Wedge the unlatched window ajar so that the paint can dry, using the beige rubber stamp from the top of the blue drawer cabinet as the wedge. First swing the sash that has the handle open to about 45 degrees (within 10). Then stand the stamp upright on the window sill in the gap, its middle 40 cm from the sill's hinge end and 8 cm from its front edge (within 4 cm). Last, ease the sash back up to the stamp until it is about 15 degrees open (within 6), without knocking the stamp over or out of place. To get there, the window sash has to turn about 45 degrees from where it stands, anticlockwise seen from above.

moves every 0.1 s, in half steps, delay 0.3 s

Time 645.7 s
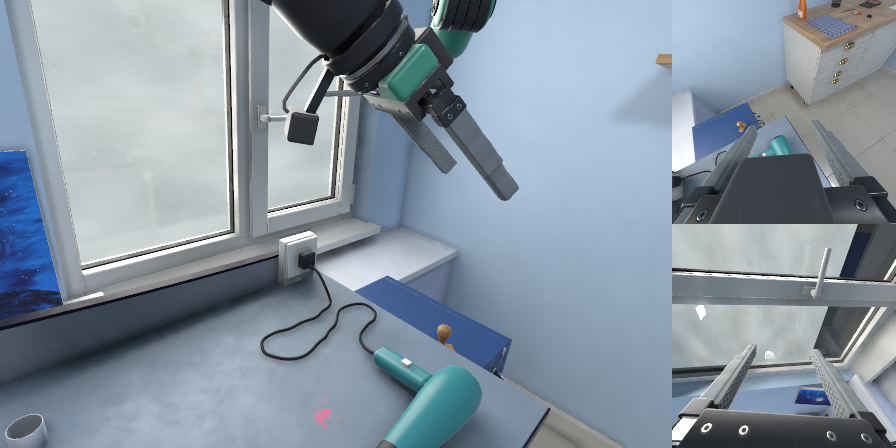C522 R492502505409516537512599487080e549469426 L537521342572565524532500405080e449472285

hold
R500500500
R498500498
B501500499
R494500496500498500500 B501499498
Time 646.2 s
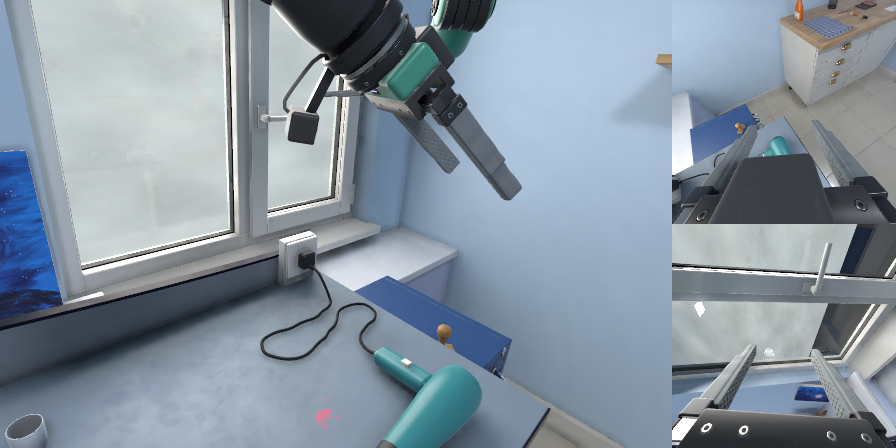C522 R492502504408516536512598487080e549469426 L537520341573564523531500405080e449472284

R492500493 L500500500 B502498497
R491500491 B502498496
R489500489500498500500 B503498495
R485500487500498500500 B503498494
R483500487500496500500 B504497493
R481500485500496500500 B505497492
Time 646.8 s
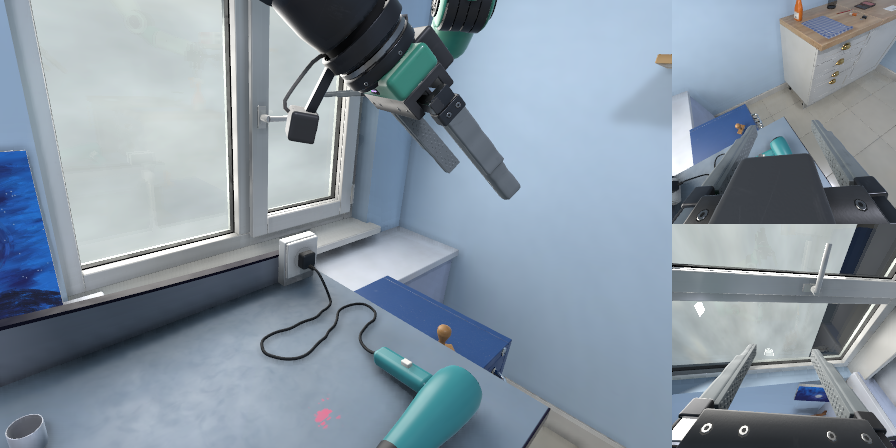C522 R492502504408516536512598487080e549469426 L537520342573564523530500405080e449472286

R479500481500494500500 B505496491
R477500479 B505496491
R475500477500494500500 B506496490
R471500477500494500500 B507496489
R469500473500494500500 B507495488
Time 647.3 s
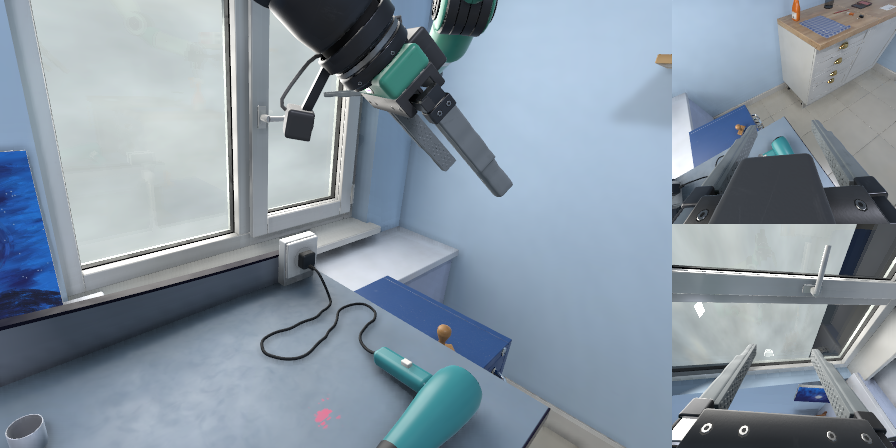C522 R492502505408516536512598487080e549471426 L536520344574564521527500404080e446472290

R469500471500494500500 B507494487
R466500470500492500500 B508494486
R464500468500492500500 B508494486
R460500466500490500500 B509494485
R459500463500492500500 B509493484
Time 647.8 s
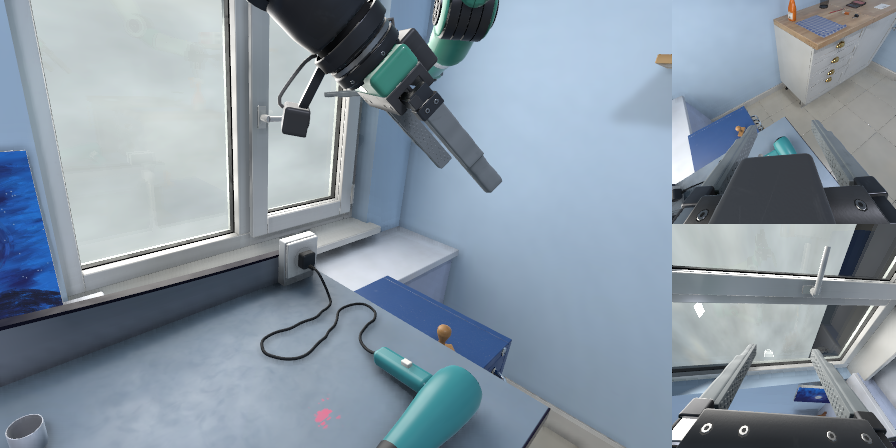C522 R493502505408516537512598487080e550473425 L536520347575564518523500403080e444472297

R457500463500490500500 B510493483
R456500460500490500500 B510493483
R454498458500490502500 B510493482
R453500457500490502500 B510492481
R450498456500490502500 B511492481
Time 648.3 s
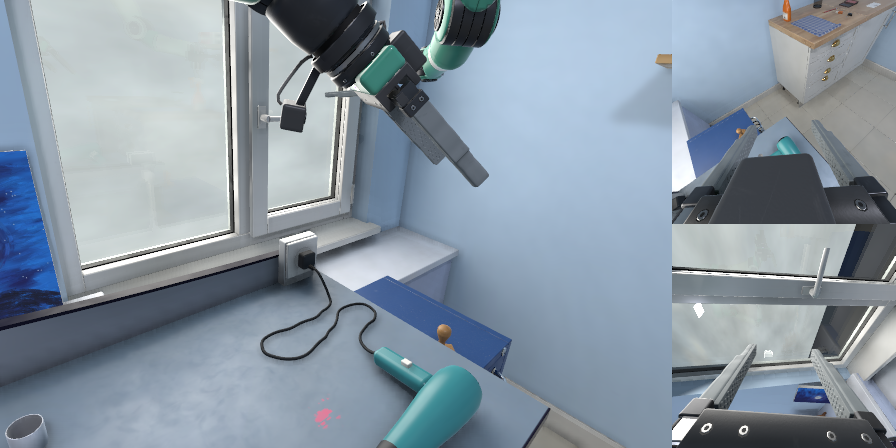C522 R493502505408516537513598487080e551475425 L535520351575564514518500402080e440472306

R450500456500490500500 B512491480
R447500453500488500500 B512491480
R446500452500488500500 B512491479
R445500449500488500500 B512491478
R442500450500488500500 B513491477
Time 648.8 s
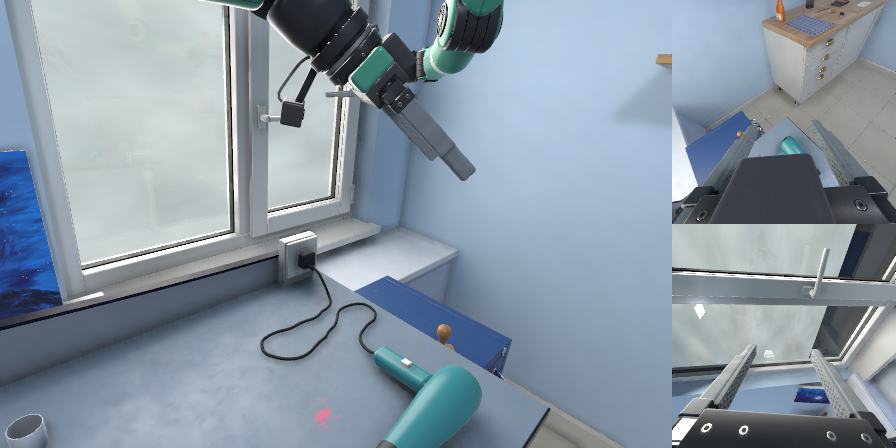C522 R493502505408516537512598487080e552477424 L534520357576564508511500401080e437472318

R443500449500488500500 B513490477
R440500448500486500500 B513490477
R440500445500486500500 B513490477
R439498444500486502500 B514490476
R437500443500486502500 B514490476
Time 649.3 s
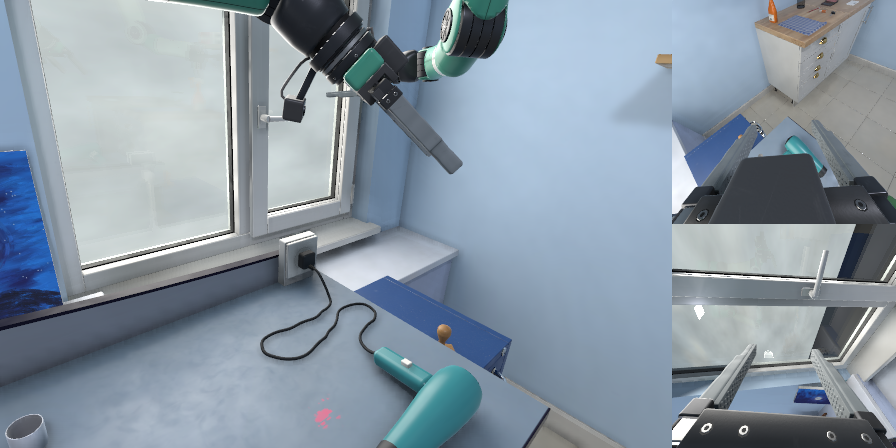C522 R494502506409516537512598487080e554479424 L533520363577564502503500400080e433472332

R438500443500486502500 B514489475
R437500443500486500500 B514489475
R435500442500486500500 B514489475
R433498441500486500500 B515490475
R434500440500486500500 B515489474
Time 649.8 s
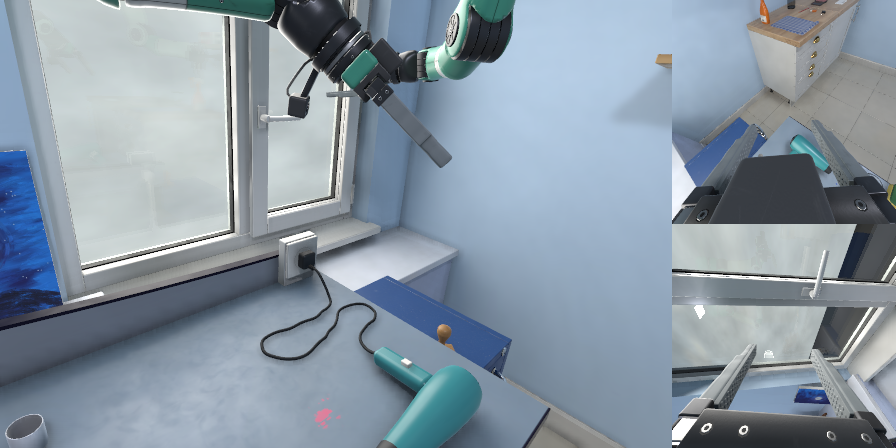C522 R494502506409516537512598487080e557480424 L534520370577564496495500400080e431472348

R433498441500486500500 B515489474
R435500439500486500500 B515489474
R433500440500486500500 B515489474
R432500440501484502500 B515489474
R434500439501484502500 B515489474
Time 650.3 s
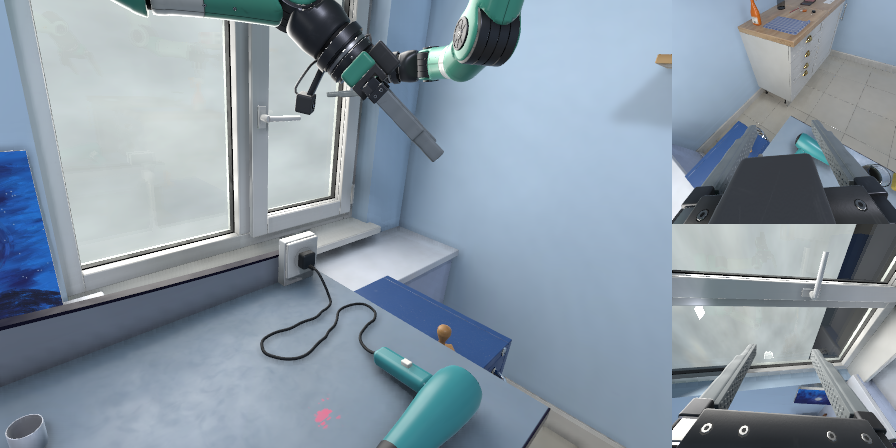C522 R494502506409516538512598487080e560481424 L535520377576564489486500401080e431472364

R432500439501484502500 B515489474
R433500439500486500500 B515488474
R433500438500486500500 B515488474
R433500438500486500500 B515489473
R432500439500484500500 B514489473
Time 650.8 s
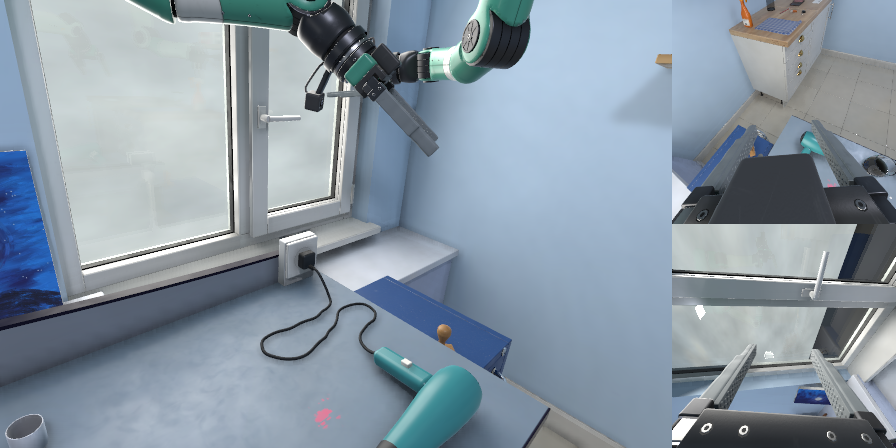C522 R494502506409516537512599487080e564482425 L536520384574564482476500403080e431472381

R433500440500484500500 B514489474
R433500440500484500500 B515489475
R434500440500486500500 B515489475
R435498442500486500500 B515489475
R436500442500486500500 B514490475
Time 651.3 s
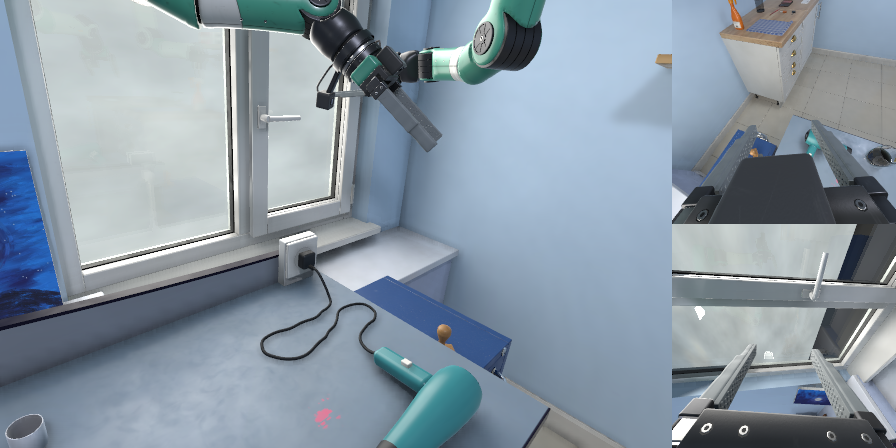C522 R495502506409516538512598487080e569482426 L538520391572564475467500406080e434472398

R435498443500486500500 B514490475
R436500443500486500500 B514490475
R439500444500486500500 B514489476
R438500445500486500500 B513490477
R440500446500486500500 B513490477
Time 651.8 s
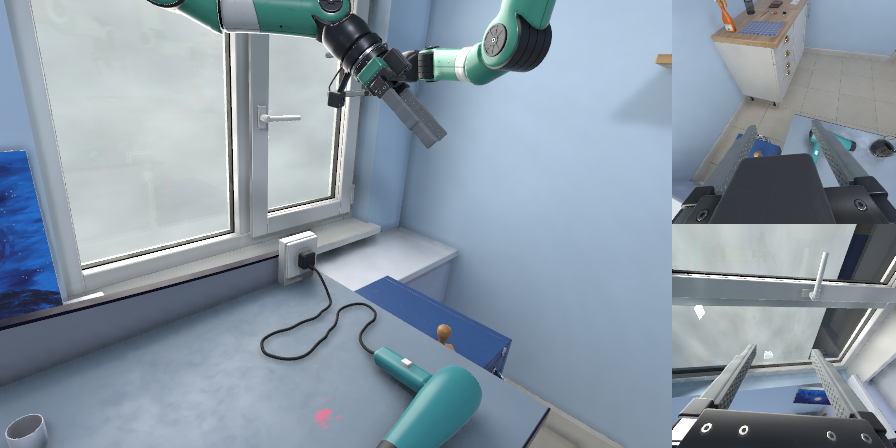C522 R494502506409516538512598487080e574482428 L541520398570564468459500409080e438472414

R440500446500488500500 B513491477
R444500448500488500500 B513490478
R443500449499488501500 B512491478
R445500450499488501500 B512491479
R443500452501488501500 B512491479
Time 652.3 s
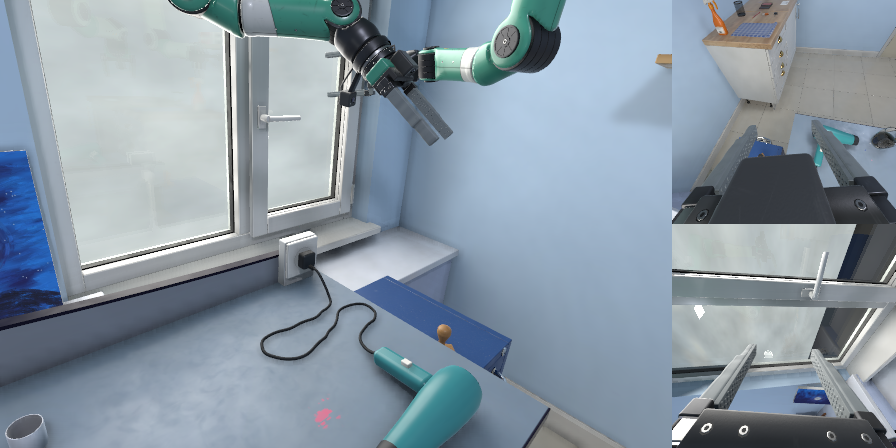C522 R494502506409516537512598488080e579482430 L544520404567564463451500413080e443472429

R446500455500488500500 B512491480
R448500456500488500500 B511492480
R449500458500488500500 B510492481
R450500460500490500500 B510493482
R452500460500490500500 B510493483
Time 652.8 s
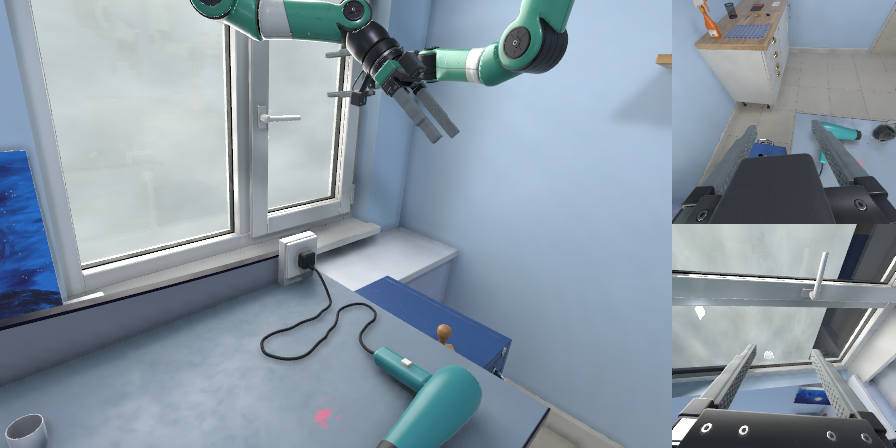C522 R494502506409516538512598487080e583482432 L548520409564564458445500417080e448472442

R453498462500490500500 B510493484
R457500461500490500500 B509493484
R460500464500492500500 B509493485
R461500466500492500500 B508494485
R464500469500492500500 B508494486
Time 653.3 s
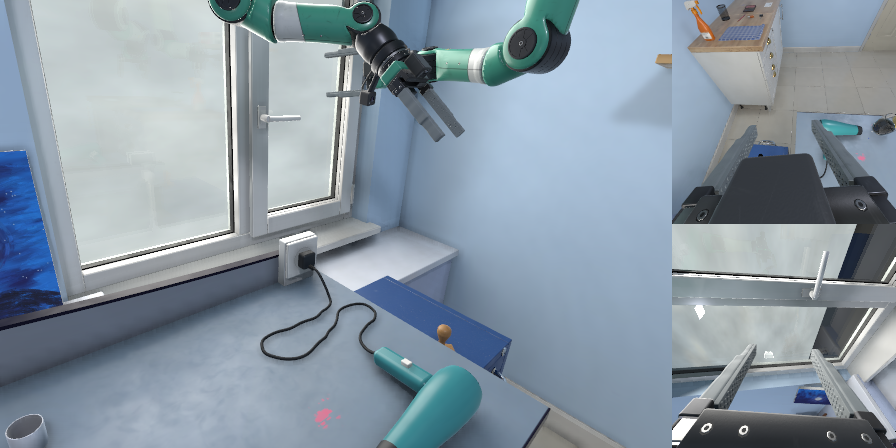C522 R494502506409516537512598487080e586482434 L550520413561564454440500420080e453472452

R466500469500492500500 B508495487
R467500470500492500500 B507495488
R470500473 B506495489
R473500473500494500500 B506496490
R475500477500494500500 B506496491
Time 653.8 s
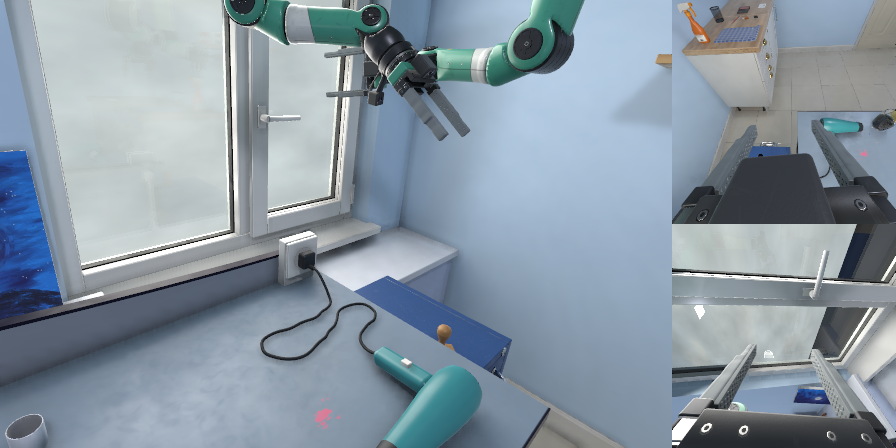C522 R494502506409516537512598487080e588482436 L553520416559564451436500423080e458472460

R476498478 B505497491
R479500481500496500500 B504497492
R481500482500496500500 B504497493
R483500486500496500500 B504497494
R487500487 B503498495
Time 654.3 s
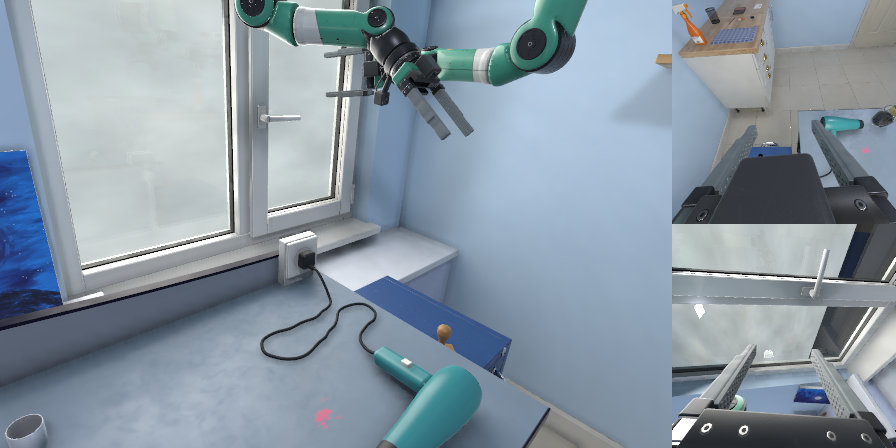C522 R494502506408516537512598488080e590482437 L555520418557564448433500426080e462472466

R488500489 B502498496
R491500492500498500500 B502499497
R494500494 B501499498
B501500498
R496500495
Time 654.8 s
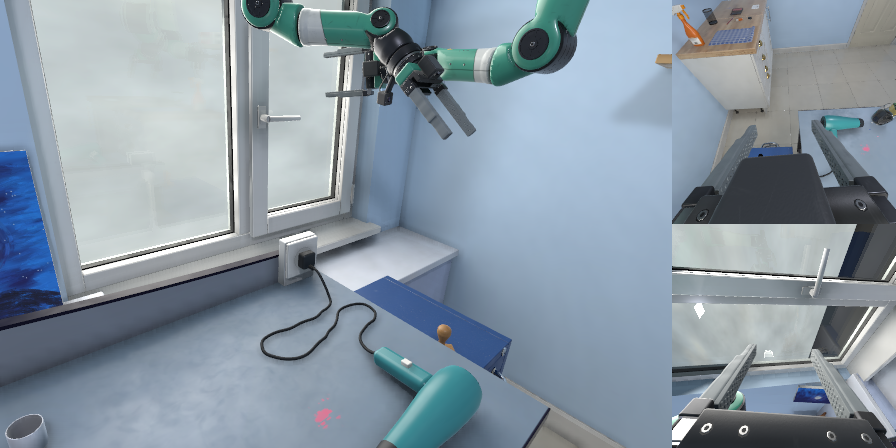C522 R493502505408516537512598488080e591482438 L556520420556564447431500427080e464472469

hold
hold
hold
hold
E503501
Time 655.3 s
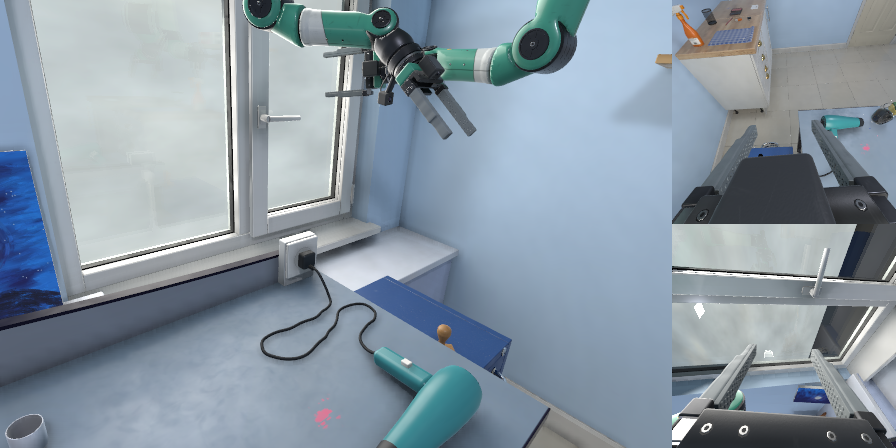C522 R493502505408516537512598488080e591482438 L556520420555564447431500428080e464472470

E515503
E536507
E564512
E592517
E618522
E641526
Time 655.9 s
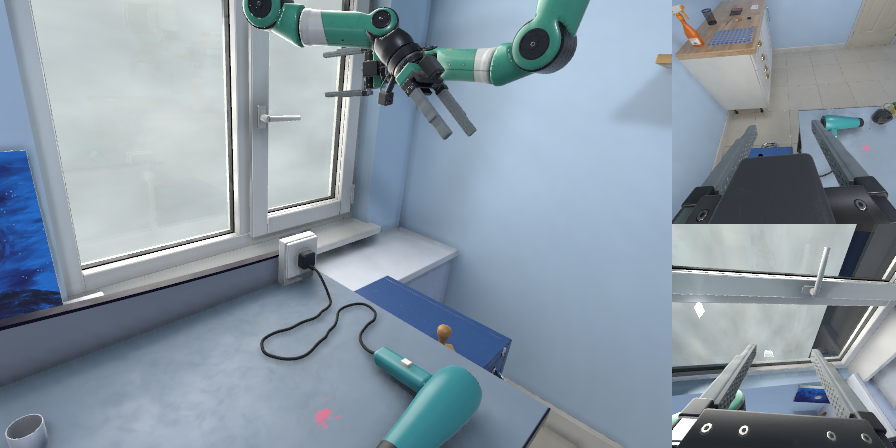C522 R493502505408516537512598488080e591482438 L556520420555564447431500428080e464472470

E659530
E673532
E680534
E681534
E677533
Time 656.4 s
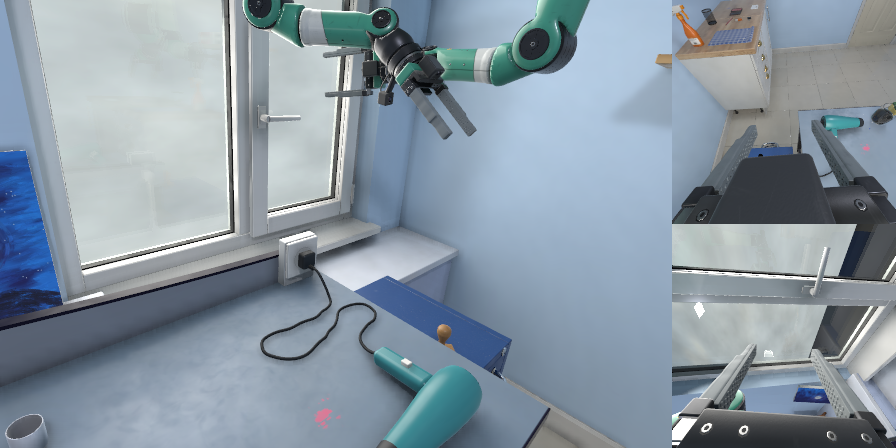C522 R493502505408516537512598488080e591482438 L556520420555564447431500428080e464472470

E666531
E651528
E630524
E605519
E577514
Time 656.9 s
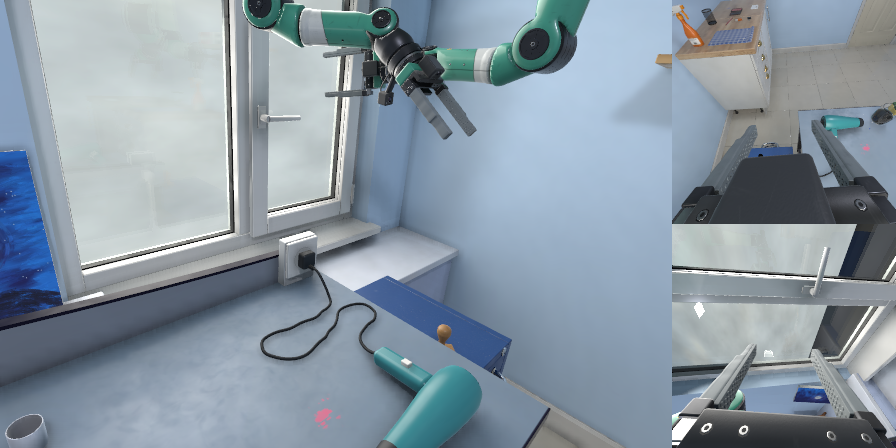C522 R493502505408516537512598488080e591482438 L556520420555564447431500428080e464472470

E546509
hold
hold
hold
hold
